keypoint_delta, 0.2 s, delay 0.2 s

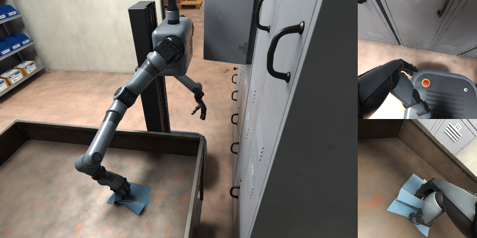R -323 887 610, 0 100 -1, 97 0 -23, 40, tips 17 19 123, 26 75 125, 6 74 125, -15 75 121. L 91 1059 1383, -43 69 -58, -71 -65 -25, 96, tips 17 13 122, 29 -106 123, 6 -107 125, -18 -107 121. Camera 1501, -4 62 79, 100 6 0

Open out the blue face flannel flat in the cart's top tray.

R500495499504500501496500504t500500500i500500500m500500500r500500500 L500500500
